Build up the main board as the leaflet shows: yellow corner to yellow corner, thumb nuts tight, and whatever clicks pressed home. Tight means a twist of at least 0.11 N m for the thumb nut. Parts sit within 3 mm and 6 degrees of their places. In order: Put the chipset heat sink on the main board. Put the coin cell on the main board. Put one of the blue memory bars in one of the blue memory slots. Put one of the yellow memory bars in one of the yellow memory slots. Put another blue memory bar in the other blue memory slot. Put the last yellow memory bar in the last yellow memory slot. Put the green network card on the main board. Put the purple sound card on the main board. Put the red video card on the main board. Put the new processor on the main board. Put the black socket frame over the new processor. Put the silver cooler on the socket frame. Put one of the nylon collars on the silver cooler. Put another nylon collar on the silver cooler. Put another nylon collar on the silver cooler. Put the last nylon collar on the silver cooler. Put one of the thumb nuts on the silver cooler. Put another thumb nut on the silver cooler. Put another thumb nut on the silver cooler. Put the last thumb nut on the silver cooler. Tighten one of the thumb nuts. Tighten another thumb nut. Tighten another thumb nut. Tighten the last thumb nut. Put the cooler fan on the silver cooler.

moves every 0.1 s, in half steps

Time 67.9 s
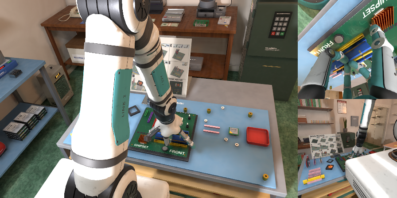C541 R507682401508596525529474592005t500491632i589470645m506509633r493509634l404469642e485529347

R502496496
R502490496
R502484499m495489490r503493495
hold
R500496497
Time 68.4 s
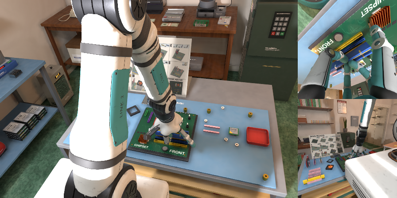C541 R507680401509596526529473592005t500490633i589471646m506509633r493509634l404469642e484528345

hold
hold
R500500493
R501502487
R500506490
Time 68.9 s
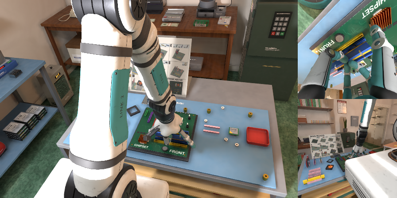C541 R507680400509596526529473592005t500490633i589471646m506509633r493509634l404469642e484527344

R502506496501500502500
R502506499501500504500
R503504500501500509500
R502504503501500509500
R502504503503500508500
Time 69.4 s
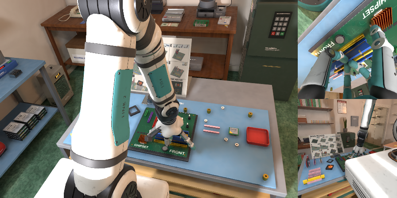C541 R507682400505596526531474592005t500490633i589471646m506509633r494509634l404469642e486529346

R501504502502500506500
R502504499500500503500
hold
R502504499
hold
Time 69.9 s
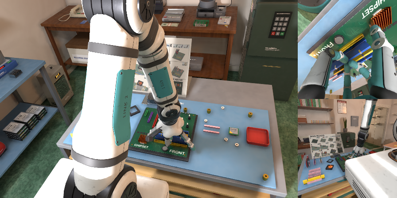C541 R507683401503596526531474591005t500490633i589471646m506509633r494509634l404469642e488529347

hold
R500500497t499507495m496489490r502495496
R500496497t499505497m497492494r501496498
R500494497t500502499m499497498r500499499
Rt500499500m500501500r500501500
